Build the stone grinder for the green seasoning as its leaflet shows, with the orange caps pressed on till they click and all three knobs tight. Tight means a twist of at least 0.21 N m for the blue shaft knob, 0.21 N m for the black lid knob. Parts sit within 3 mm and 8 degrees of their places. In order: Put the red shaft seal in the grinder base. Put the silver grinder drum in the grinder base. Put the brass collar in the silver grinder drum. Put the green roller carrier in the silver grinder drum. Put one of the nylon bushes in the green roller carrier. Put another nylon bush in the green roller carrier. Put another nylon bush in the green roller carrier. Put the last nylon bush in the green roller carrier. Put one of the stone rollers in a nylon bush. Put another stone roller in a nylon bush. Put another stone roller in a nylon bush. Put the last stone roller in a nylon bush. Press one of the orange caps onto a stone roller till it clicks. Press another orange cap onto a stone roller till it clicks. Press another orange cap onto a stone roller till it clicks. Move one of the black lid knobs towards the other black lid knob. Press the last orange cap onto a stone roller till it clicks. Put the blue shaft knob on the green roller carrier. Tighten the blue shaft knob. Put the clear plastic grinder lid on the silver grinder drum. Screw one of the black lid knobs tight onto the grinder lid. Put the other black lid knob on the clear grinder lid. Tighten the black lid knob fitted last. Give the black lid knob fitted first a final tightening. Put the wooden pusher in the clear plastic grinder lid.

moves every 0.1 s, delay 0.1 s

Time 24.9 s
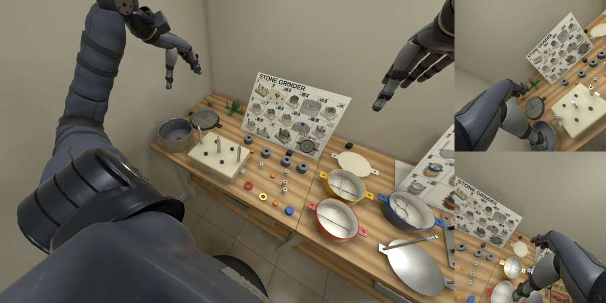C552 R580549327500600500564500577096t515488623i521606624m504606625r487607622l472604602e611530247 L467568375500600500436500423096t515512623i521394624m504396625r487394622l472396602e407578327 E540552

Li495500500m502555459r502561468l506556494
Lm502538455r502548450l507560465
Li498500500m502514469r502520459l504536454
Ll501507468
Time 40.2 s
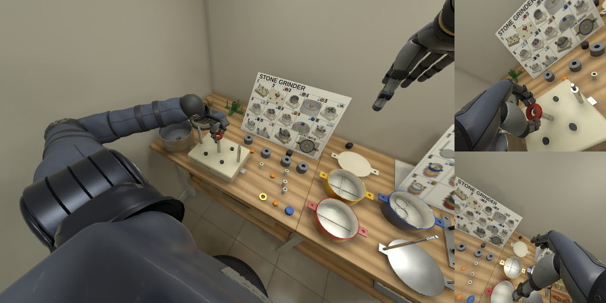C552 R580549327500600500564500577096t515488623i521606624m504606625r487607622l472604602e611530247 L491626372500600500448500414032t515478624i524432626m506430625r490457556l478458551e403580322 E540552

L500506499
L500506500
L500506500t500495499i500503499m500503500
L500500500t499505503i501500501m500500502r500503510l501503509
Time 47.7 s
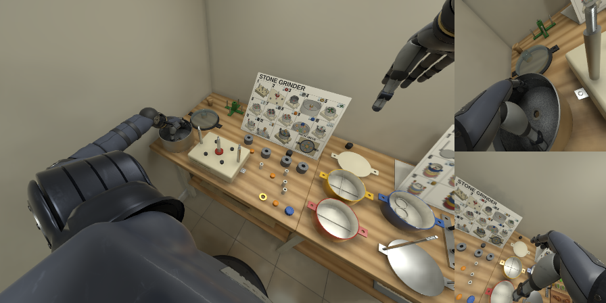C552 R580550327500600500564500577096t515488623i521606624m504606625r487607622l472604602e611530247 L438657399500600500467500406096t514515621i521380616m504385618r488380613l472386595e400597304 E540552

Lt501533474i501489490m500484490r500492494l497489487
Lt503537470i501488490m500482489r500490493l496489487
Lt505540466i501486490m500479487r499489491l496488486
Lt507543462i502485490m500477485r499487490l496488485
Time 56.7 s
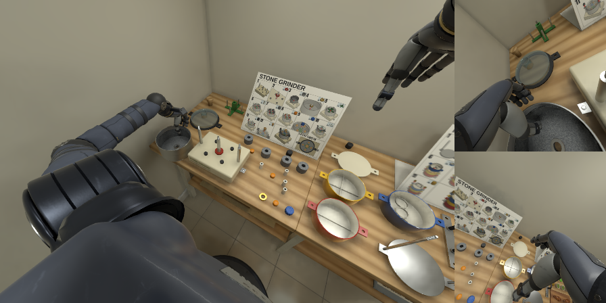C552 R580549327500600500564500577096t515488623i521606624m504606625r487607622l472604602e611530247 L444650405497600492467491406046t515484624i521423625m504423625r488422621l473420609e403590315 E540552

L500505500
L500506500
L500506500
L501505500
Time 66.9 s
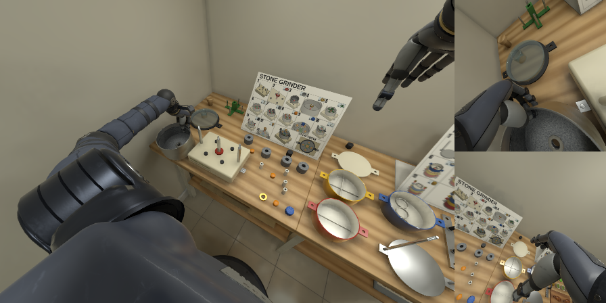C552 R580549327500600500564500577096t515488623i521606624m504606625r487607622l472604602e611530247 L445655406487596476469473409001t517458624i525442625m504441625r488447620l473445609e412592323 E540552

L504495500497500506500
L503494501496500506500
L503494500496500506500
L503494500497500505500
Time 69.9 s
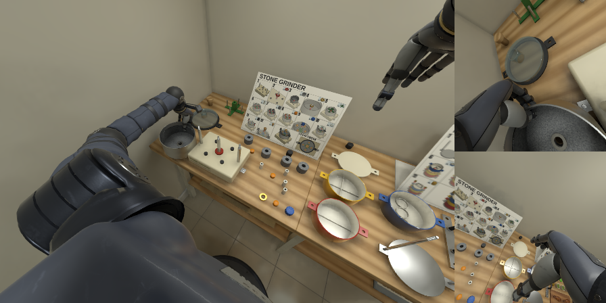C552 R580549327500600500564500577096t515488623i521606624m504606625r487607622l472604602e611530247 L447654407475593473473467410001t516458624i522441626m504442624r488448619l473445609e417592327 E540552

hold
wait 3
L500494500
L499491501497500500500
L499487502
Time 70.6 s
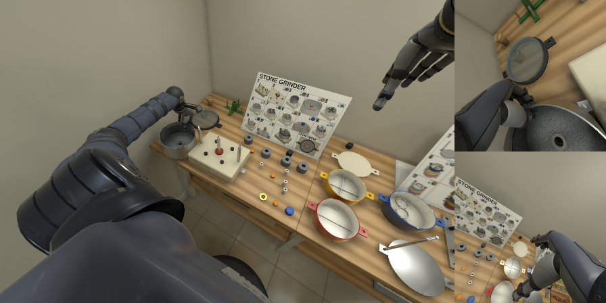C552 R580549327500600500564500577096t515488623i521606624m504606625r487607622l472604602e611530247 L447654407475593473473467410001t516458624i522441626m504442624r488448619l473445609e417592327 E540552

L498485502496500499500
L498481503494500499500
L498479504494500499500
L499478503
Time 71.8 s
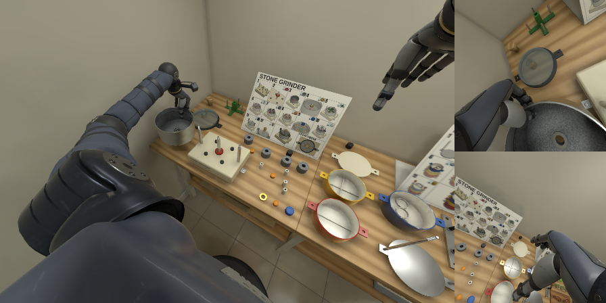C552 R580549327500600500564500577096t515488623i521606624m504606625r487607622l472604602e611530247 L446634411478592468471463412001t514457623i518441625m504442624r488448619l473445609e418585332 E540552

L501490499
L501493499
hold
hold
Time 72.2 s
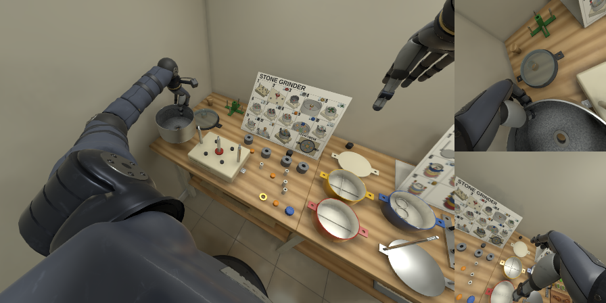C552 R580549327500600500564500577096t515488623i521606624m504606625r487607622l472604602e611530247 L446631411478592468472463412001t514457623i517440626m504442624r488448619l473445609e418584333 E540552

hold
hold
L501496497m500508497
L501496496
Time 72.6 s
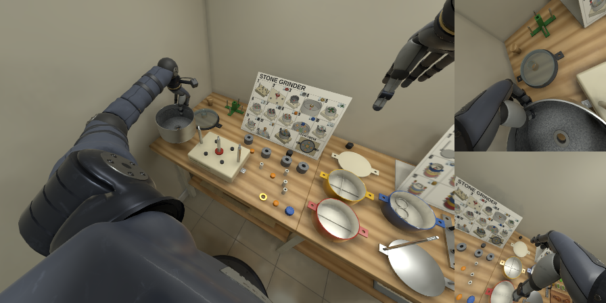C552 R580549327500600500564500577096t515488623i521606624m504606625r487607622l472604602e611530247 L446631411478592468471462412001t514457623i517440626m504442624r488448619l473445609e418584333 E540552

hold
Lt501470484i503525489
hold
hold
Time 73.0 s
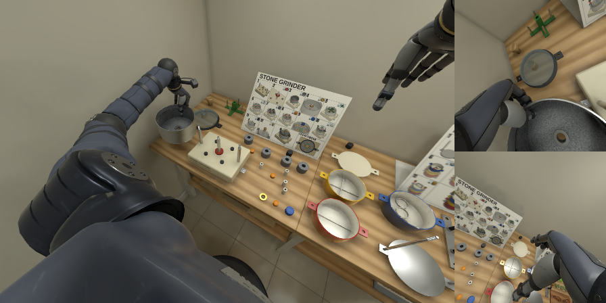C552 R580549327500600500564500577096t515488623i521606624m504606625r487607622l472604602e611530247 L446631411478592468471463412001t515457623i517440626m504442625r488448619l473445609e418584333 E540552

L501492499497500500500
L501488499
L501484499497500499500
L501479499497500499500
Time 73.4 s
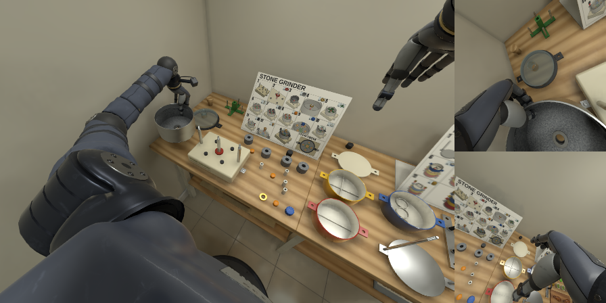C552 R580549327500600500564500577096t515488623i521606624m504606625r487607622l472604602e611530247 L447630411479592467471462412001t515457623i518440626m504441625r488448619l473445609e418584333 E540552

L501474500496500498500
L501472500496500498500
L502471500496500498500
L502472500496500497500
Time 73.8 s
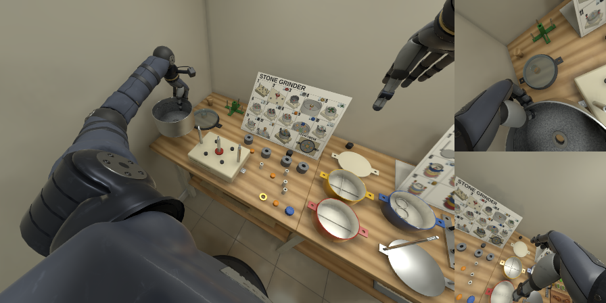C552 R580549327500600500564500577096t515488623i521606624m504606625r487607622l472604602e611530247 L447621412482592466470462413001t514457623i518440626m504441625r488448619l473445609e419581335 E540552

L505476498
L509481496497500499500t500471485i501526488m501509496
L515487492
L520492489e500500499
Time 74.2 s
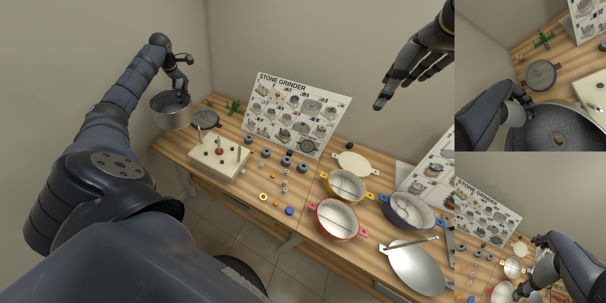C552 R580549327500600500564500577096t515488623i521606624m504606625r487607622l472604602e611530247 L449612412485592465468462413001t514457623i519440626m504441625r488448619l473445609e420578337 E540552

L522496487e500502499
L522496487e504505499
L523496488e507506499
L523497488e507506499
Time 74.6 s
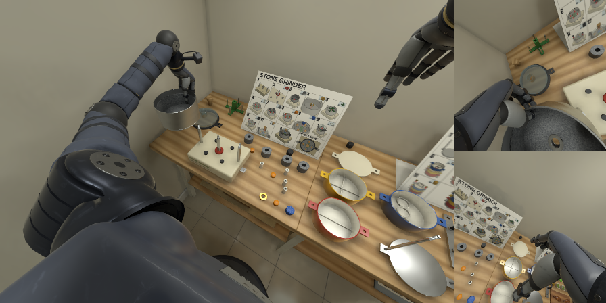C552 R580548327500600500564500577096t515488623i521606624m504606625r487607622l472604602e610529247 L459610407486593465468462413001t514457623i522441626m505440625r488447620l473445609e421579337 E540552

L523497487e508506499
L523497487e508506499
L523497488e509506501
L522497488e510507501
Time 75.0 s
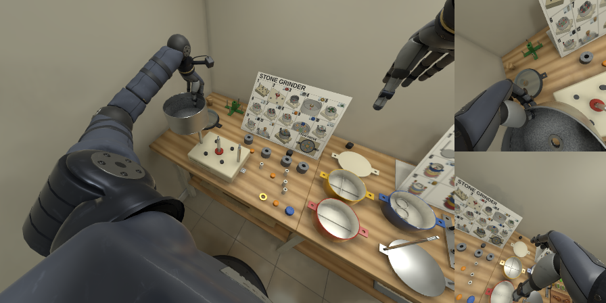C552 R580549327500600500564500577096t515488623i521606624m504606625r487607622l472604602e611529247 L468611402486593465468462413001t514457623i522441626m505440625r488447620l473445609e423582337 E540552

L522495488
L523496487
L523496487
L523496487t502471485r501503499
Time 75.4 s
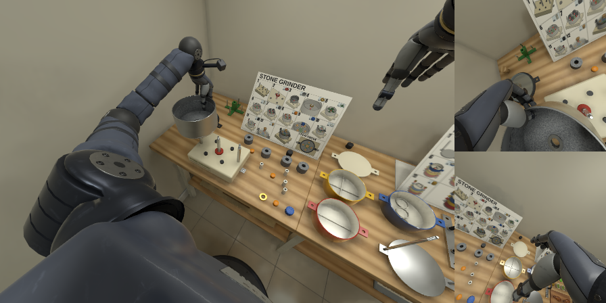C552 R580549327500600500564500577096t515488623i521606624m504606625r487607622l472604602e611529247 L478611398486592464468462413001t514457623i522441626m505440625r488447620l473445609e427584338 E540552

L522496488
L522497488
L520497489
L517497490
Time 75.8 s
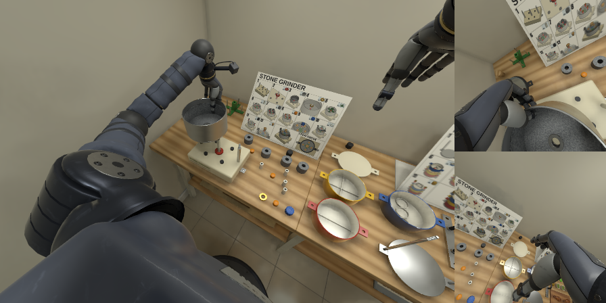C552 R580549327500600500564500577096t515488623i521606624m504606625r487607622l472604602e611529247 L488611392486592464468462413001t515457623i522441626m505441625r488447620l473445609e433587339 E540552

L512496493
L508496495
hold
L501497498
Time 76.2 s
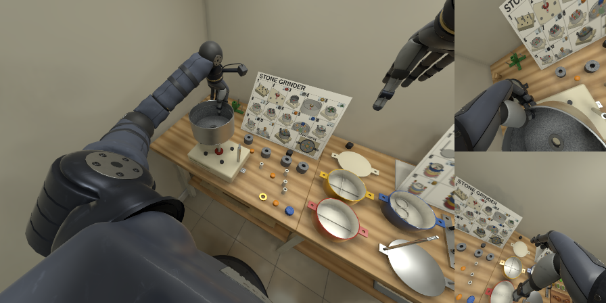C552 R580549327500600500564500577096t515488623i521606624m504606625r487607622l472604602e610529247 L493611390486592464468462413001t515457623i522441626m505441625r488447620l473445609e435588340 E540552

hold
hold
L500496499
hold
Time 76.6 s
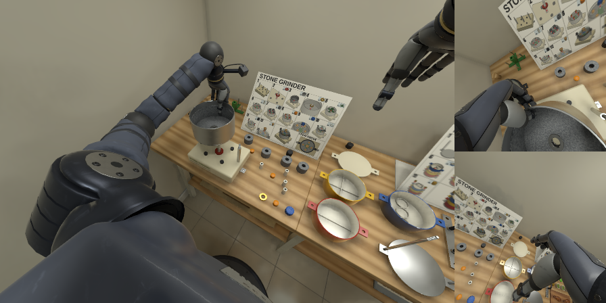C552 R580549327500600500564500577096t515488623i521606624m504606625r487607622l472604602e611529247 L493611390486592464468462413001t515457623i522441626m505441625r488447620l473445609e435588340 E540552

L499496500t502472486r500504498
hold
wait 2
L501496498
L503497498
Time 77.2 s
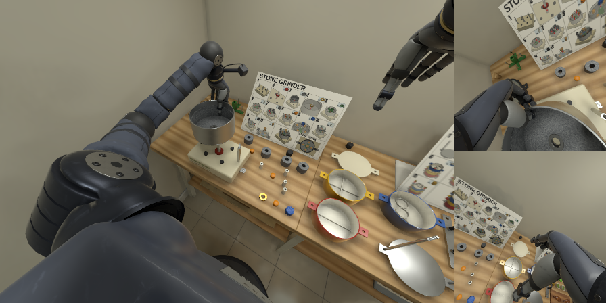C552 R580549327500600500564500577096t515488623i521606624m504606625r487607622l472604602e611529247 L493611390486592464468462413001t515457623i522441626m505441625r488447620l473445609e435588340 E540552

L505498498498500502500
L506498498498499503500
L507499498498500503500
L507500498499500502500
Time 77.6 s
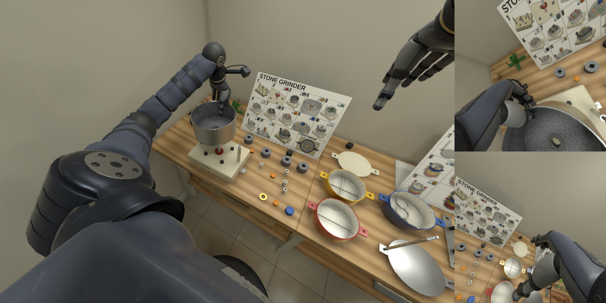C552 R580549327500600500564500577096t515488623i521606624m504606625r487607622l472604602e611529247 L495612390484592465469461413001t515457623i522441626m505441625r488447620l473445609e437588340 E540552

L504502498
L502504498
L501505499497500501500
L500505499t503472486
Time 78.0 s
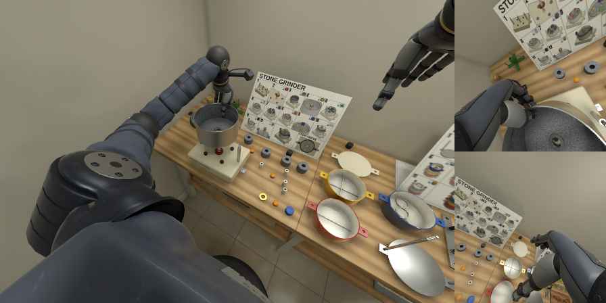C552 R580549327500600500564500577096t515488623i521606624m504606625r487607622l472604602e611529247 L497615390483592466470462413001t515457623i522441626m505441625r488448620l473445609e438590340 E540552

L500504499
L501503499
L500502499
L500500498
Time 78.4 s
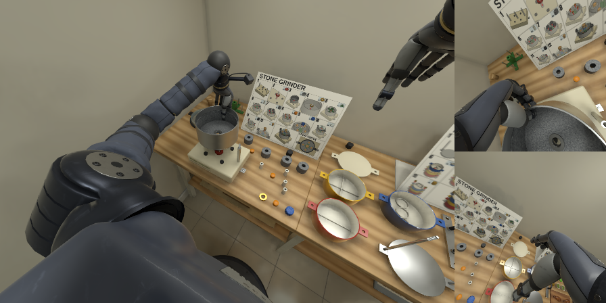C552 R580549327500600500564500577096t515488623i521606624m504606625r487607622l472604602e610529247 L497618390483592465470462413001t515457623i522441626m505441625r488448620l473445609e438591339 E540552

hold
L500496499
hold
hold
L500497499
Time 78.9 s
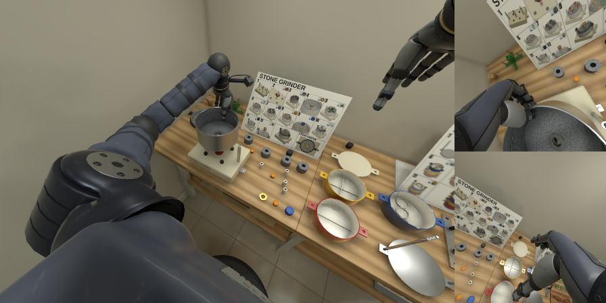C552 R580549327500600500564500577096t515488623i521606624m504606625r487607622l472604602e610529247 L497619389483592465470462413001t515457623i522441626m505441625r488448619l473445609e437591339 E540552

L499499500
L498501500
L499502500i498526487
L500502499
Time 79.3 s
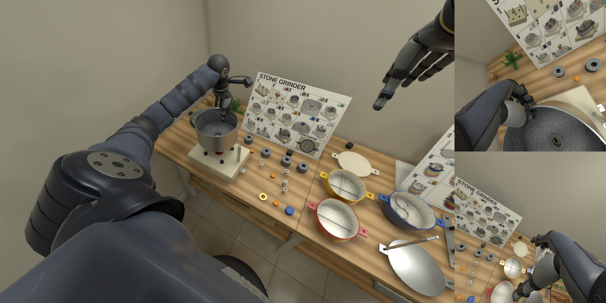C552 R580549327500600500564500577096t515488623i521606624m504606625r487607622l472604602e610529247 L496620390483592465470461413001t515457623i522441626m505441625r488448619l473445609e437591339 E540552

L500502499
L500502499
L500502499
L500502499
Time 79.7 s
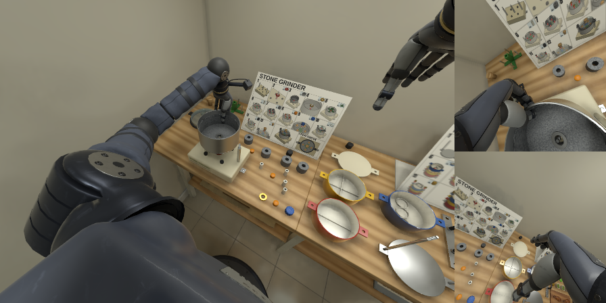C552 R580549327500600500564500577096t515488623i521606624m504606625r487607622l472604602e610529247 L496623390483592465470461413001t515457623i519441626m505441625r488450619l473445609e437592338 E540552

L500502499
L501502499
L501502499
L500502499
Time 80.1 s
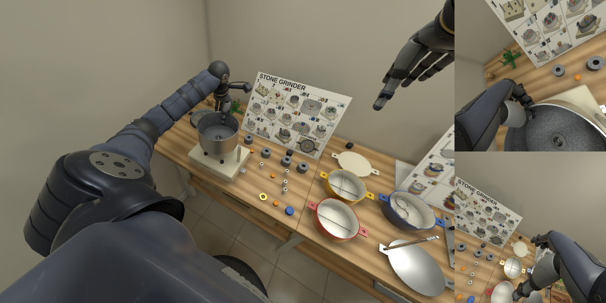C552 R580549327500600500564500577096t515488623i521606624m504606625r487607622l472604602e611529247 L496625390483592465470461413001t515457623i519441625m505441625r488449619l473445609e437593338 E540552

L500502499
L500502499
L500502499
L500502499
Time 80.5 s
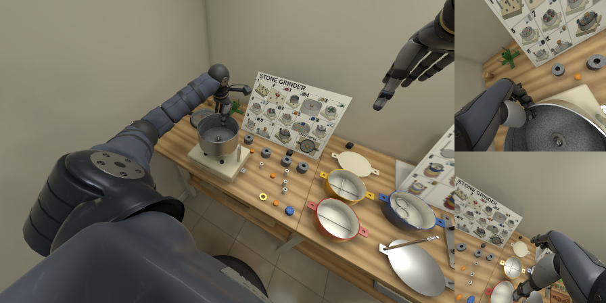C552 R580549327500600500564500577096t515488623i521606624m504606625r487607622l472604602e611529247 L496628390483592465470461413001t515457623i519441625m505441625r488449619l473445609e437594337 E540552

L501502498
L501501499
L500502499
L500502499
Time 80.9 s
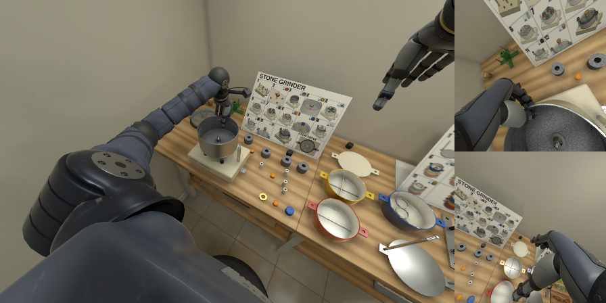C552 R580549327500600500564500577096t515488623i521606624m504606625r487607622l472604602e611529247 L496630390483592465470461413001t515457623i519441625m505441625r488449619l473445609e436595337 E540552

L500502499
L500502499
L501502499
L501502499
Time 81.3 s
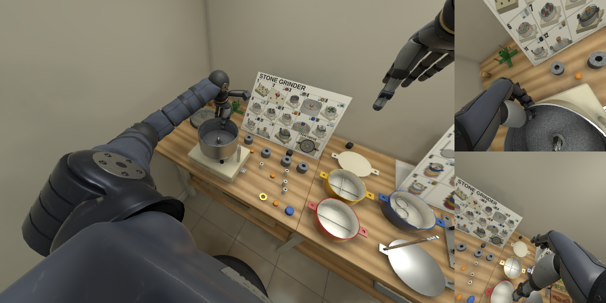C552 R580549327500600500564500577096t515488623i521606624m504606625r487607622l472604602e611529247 L496633390483592465470461413001t515457623i519441625m505441625r488449619l473445609e436595336 E540552

L501502499
L500502499
L500502499
L500502499
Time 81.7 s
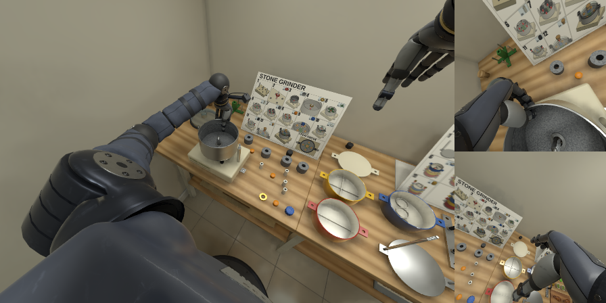C552 R580549327500600500564500577096t515488623i521606624m504606625r487607622l472604602e611529247 L496635390483592465470461413001t515457623i519441625m505441625r488449619l473445609e436596336 E540552

L500501499
L501501499
L501502499
L500502499
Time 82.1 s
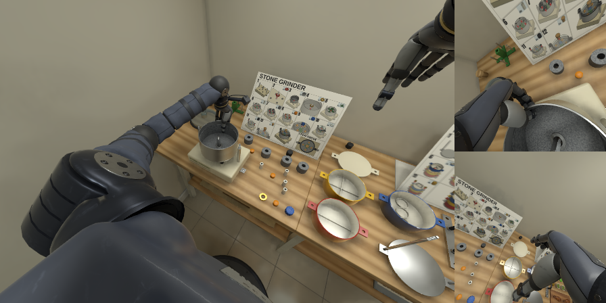C552 R580549327500600500564500577096t515488623i521606624m504606625r487607622l472604602e611529247 L496637390483592465470461413001t515457623i519441625m505441625r488449619l473445609e436597335 E540552

L500502499
L501502499
L501502499
L500501499
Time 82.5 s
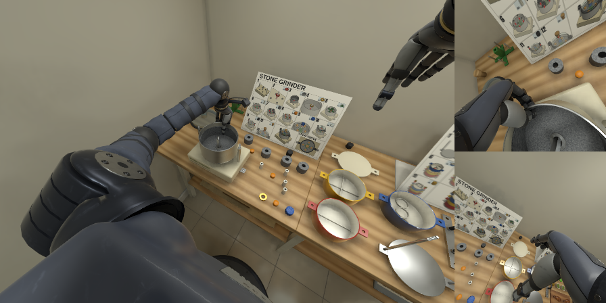C552 R580549327500600500564500577096t515488623i521606624m504606625r487607622l472604602e611529247 L497640390483592465470461413001t515457623i519441625m505441625r488449619l473445609e436598334 E540552

L500501499
L500502499
L500502499
L500502499
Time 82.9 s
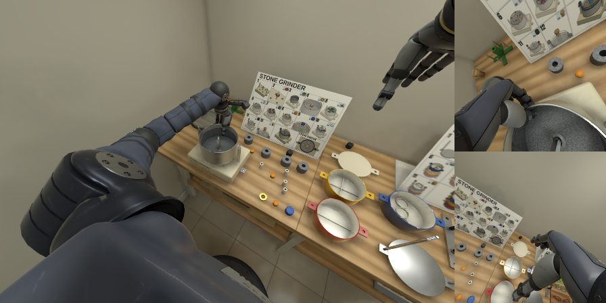C552 R580549327500600500564500577096t515488623i521606624m504606625r487607622l472604602e611529247 L496642390483592465470461413001t515457623i519441625m505441625r488449619l473445609e436598334 E540552

L500502499
hold
L500496499
hold
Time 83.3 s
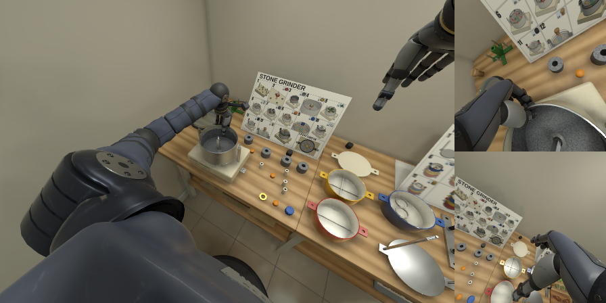C552 R580549327500600500564500577096t515488623i521606624m504606625r487607622l472604602e611530247 L496643390483592465470461413001t515457623i519441625m505441625r488449619l473445609e437599334 E540552

hold
Lt502472486i501526487r500501500
hold
hold
L501497499
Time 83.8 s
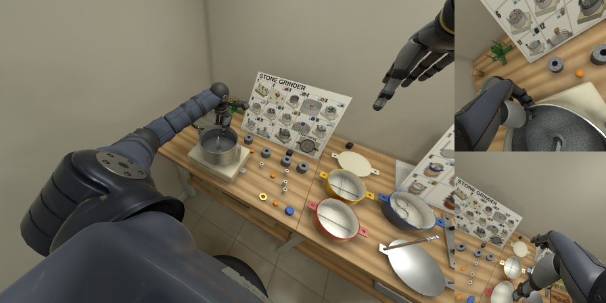C552 R580549327500600500564500577096t515488623i521606624m504606625r487607622l472604602e611529247 L496643390483592465470461413001t515457623i520441625m505441625r488449619l473445609e436599334 E540552

hold
L500498499
L500499499
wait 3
L500497500
hold
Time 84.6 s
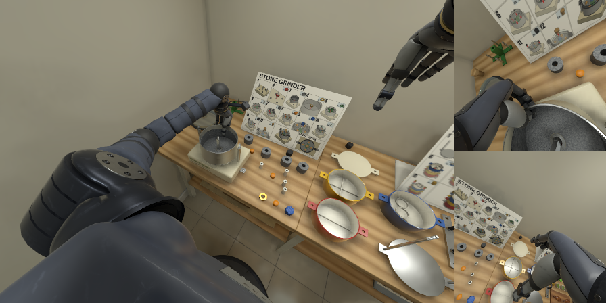C552 R580549327500600500564500577096t515488623i521606624m504606625r487607622l472604602e610529247 L496643390483592465470461413001t515457623i520441625m505441625r488449619l473445609e437599334 E540552

Li500525488r500502499
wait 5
L500499499500500500500t500480491i500518493m500507497r500501500
Lt500494498i500505498m500502499
Lt500501500i500499500m500499500r500499500l500499500
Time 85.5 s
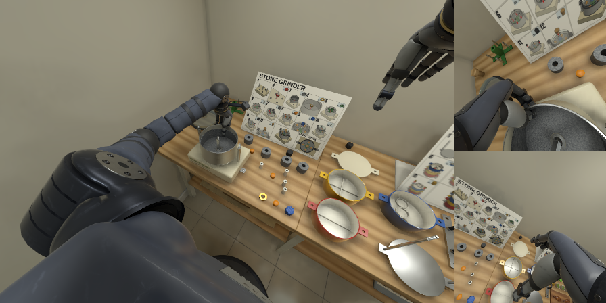C552 R580549327500600500564500577096t515488623i521606624m504606625r487607622l472604602e610529247 L496643390483593466470462412001t515458624i520441625m505442625r488450619l473445609e436599334 E540552

Lt500502500i499498500m500497500r500497500l500497500
Lt500503500i500497500m500496500r500496500l500496500
Lt500504500i500496500m500495500r500494500l500494500
Lt500517500i500488500m500488501r500488501l500489500
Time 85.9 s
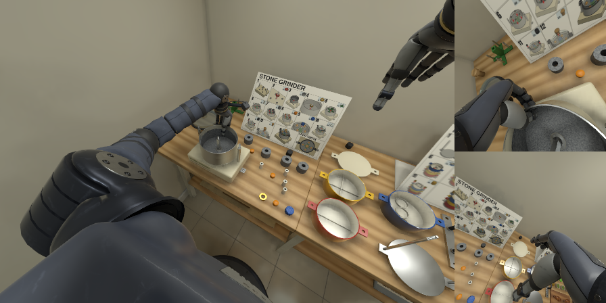C552 R580549327500600500564500577096t515488623i521606624m504606625r487607622l472604602e610530247 L496643390483592466470462413007t515461624i520438626m505439625r487447619l473442609e436599334 E540552

Li500491500m500492501r500489502
Lt500511500i501495500r500488502l500491500
Li501500500m499500500r500492501l500493500
hold
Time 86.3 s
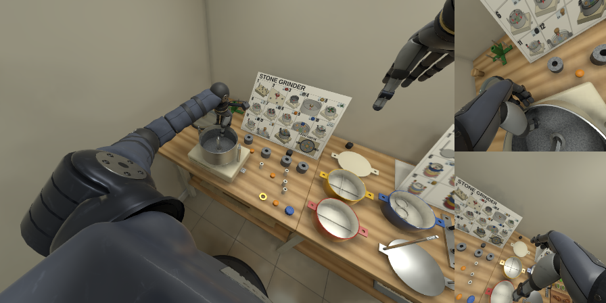C552 R580549327500600500564500577096t515488623i521606624m504606625r487607622l472604602e611530247 L496643390483592465470461413032t515476624i520428626m505429626r487434621l473431609e437599334 E540552

Ll500498500
hold
L500500500
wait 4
L500500500
L500500501
hold
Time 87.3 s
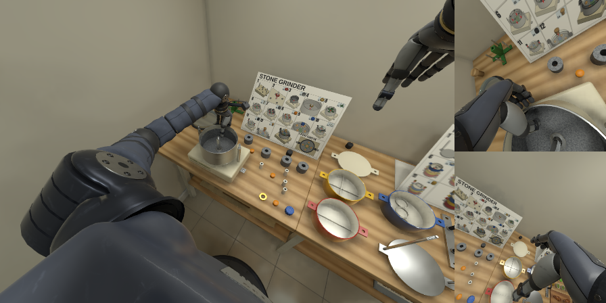C552 R580549327500600500564500577096t515488623i521606624m504606625r487607622l472604602e610530247 L496643390483592465470461413033t515477624i521429626m504429626r487429621l473426609e437599334 E540552

L500500500
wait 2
L500498499
L500496499
L500491499
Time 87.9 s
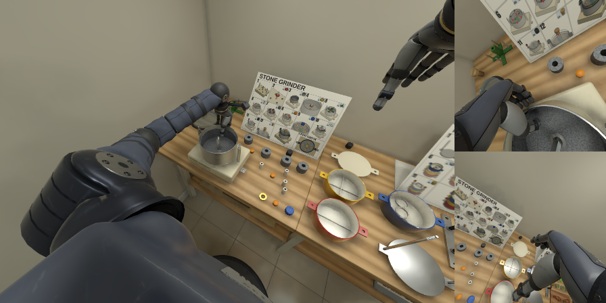C552 R580549327500600500564500577096t515488623i521606624m504606625r487607622l472604602e610530247 L496643390483592465470461413033t515477624i521429626m504429626r487429621l473426609e437599334 E540552

L500484499
L500478499
L500474498
L501473496503501498500
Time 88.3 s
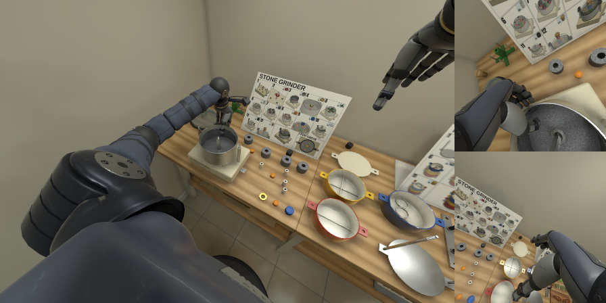C552 R580549327500600500564500577096t515488623i521606624m504606625r487607622l472604602e610530247 L496635390483592465470461413033t515477624i521429626m504429626r487429621l473426609e436596336 E540552

L502474492506502496500
L502476489508503495500
L502477486509503494500
L502478486509503494500
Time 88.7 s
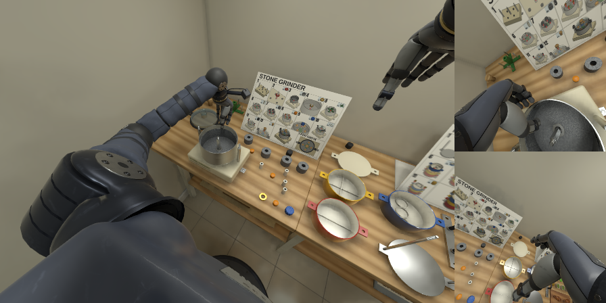C552 R580549327500600500564500577096t515488623i521606624m504606625r487607622l472604602e610530247 L497626387487595473466470411033t515477624i521429626m504429626r487429621l473426609e432595335 E540552

L503481487508503495500
L503486490506503496500
L502491493504502497500
L501495496
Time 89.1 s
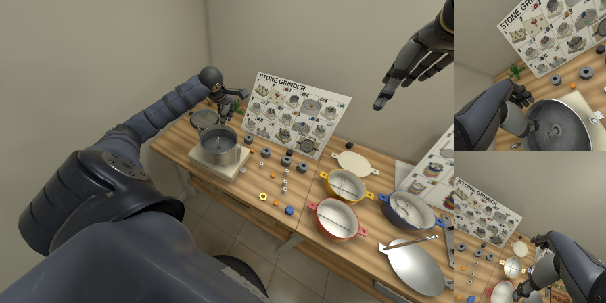C552 R580549327500600500564500577096t515488623i521606624m504606625r487607622l472604602e611530247 L499618382493599486460484410033t515477624i521429626m504429626r487429621l473426609e425593332 E540552

hold
hold
hold
Lt500502501i500498501m500501499
Lt500510502i499489502m501511492r500506497l500502500
